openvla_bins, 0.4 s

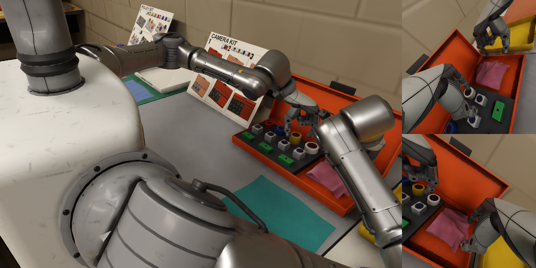R 396 83 738, -5 79 62, 79 -34 50, 28, tips 14 20 134, 16 82 136, 7 47 80, -11 43 71. L 303 -2 848, 1 83 56, -100 0 2, 28, tips 13 -20 134, 16 -81 135, 7 -47 80, -11 -43 71. Base. Camera 585, 0 -83 -56

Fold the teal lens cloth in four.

111 131 122 122 131 124 70 128 128 128 128 128 128 128 128 128 128 128 128 106 129 130 127 86 100 70 128 128 128 128 128 128 128 128 128 128 128 128 128 128 128
